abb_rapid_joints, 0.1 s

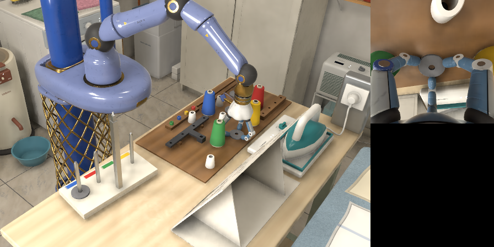R joints -25 56 -19 75 20 53 -45, 610 135 11, -1 0 -100, 68 73 -1, 48, tips 0 -34 136, 27 15 133, -27 15 133. Torso joints 593. Base. Camera 1142 -930 916, -47 65 -59, 79 61 4
MoveAbsJ [-25.1,55.9,-19.0,75.1,19.7,52.6,-45.4], vmax, fine, tool0;
g_MoveTo 48.2;
Set_thumb [0.0,-34.3,135.7];
Set_index [26.8,15.3,132.5];
Set_middle [-27.0,15.3,132.7];
Set_torso [592.8];
Set_base [0.0,0.0,0.0];

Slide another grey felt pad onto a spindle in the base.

MoveAbsJ [-25.1,55.0,-19.0,75.4,19.6,53.0,-45.4], vmax, fine, tool0;
g_MoveTo 33.5;
Set_thumb [0.0,-30.0,134.4];
Set_index [22.7,13.4,130.9];
Set_middle [-22.6,13.0,130.8];
Set_base [-0.1,-0.2,0.0];
